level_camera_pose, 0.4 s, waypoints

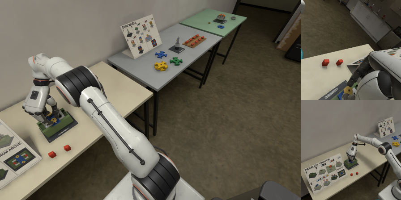R -524 642 439, -1 100 -2, -24 -2 -97, 9, tips 22 44 176, 22 86 178, 9 63 93, -14 60 82, -31 58 74. Base. Camera 756, 0 74 67, 100 0 0
R369661360499600498476498403009t500500500i500500500m500500500r500500500l500500500 B500500500

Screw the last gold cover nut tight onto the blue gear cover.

R369662360499600498476498403000t500505499i501495499l501500500
